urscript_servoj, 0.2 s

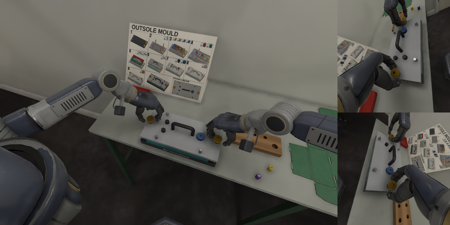R joints 36 92 -109 98 96 -34 -10, 462 -36 79, 0 -1 -100, 39 92 -1, 38, tips 15 20 124, 24 73 125, 6 73 125, -10 40 66, -21 39 59. L joints 72 69 -90 98 90 -62 -36, 461 235 79, 0 0 -100, -54 84 0, 38, tips 15 -20 124, 23 -73 126, 6 -73 125, -10 -41 66, -21 -39 59. Torso joints 568. Base. Camera 105 27 605, 60 22 -77, 34 -94 0
servoj([0.6339, 1.6144, -1.9110, 1.7069, 1.6784, -0.5930, -0.1815]) # right
rq_move(154) # right
set_thumb([0.015, 0.020, 0.124]) # right
set_index([0.024, 0.073, 0.125]) # right
set_middle([0.006, 0.073, 0.125]) # right
set_ring([-0.010, 0.040, 0.066]) # right
set_little([-0.021, 0.039, 0.059]) # right
servoj([1.2567, 1.2119, -1.5635, 1.7137, 1.5777, -1.0852, -0.6326]) # left
rq_move(154) # left
set_thumb([0.015, -0.020, 0.124]) # left
set_index([0.023, -0.073, 0.126]) # left
set_middle([0.006, -0.073, 0.125]) # left
set_ring([-0.010, -0.041, 0.066]) # left
set_little([-0.021, -0.039, 0.059]) # left
set_torso([0.568])
set_base([0.000, 0.000, 0.0000])

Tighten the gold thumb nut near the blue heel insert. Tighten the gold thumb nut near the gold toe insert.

servoj([0.6227, 1.5074, -1.8023, 1.5769, 1.9042, -0.8004, -0.6960]) # right
set_thumb([0.016, 0.021, 0.124]) # right
servoj([1.3106, 1.1912, -1.6031, 1.8386, 1.3278, -1.0071, -0.2222]) # left
rq_move(153) # left
set_ring([-0.010, -0.040, 0.065]) # left
set_base([0.000, 0.000, -0.0001])
